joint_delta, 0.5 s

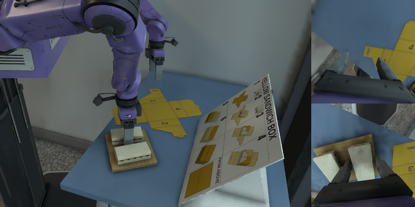R joints 113 27 33 126 -88 -48 98, 346 -146 32, 1 0 -100, -14 99 0, 72. L joints 104 49 53 107 71 74 45, 471 227 83, 0 1 -100, 19 -98 -1, 83. Torso joints 748. Base. Camera 349 -844 592, 10 84 -53, 99 -9 5

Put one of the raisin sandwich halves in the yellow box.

R498499500499497501497477 B500500500
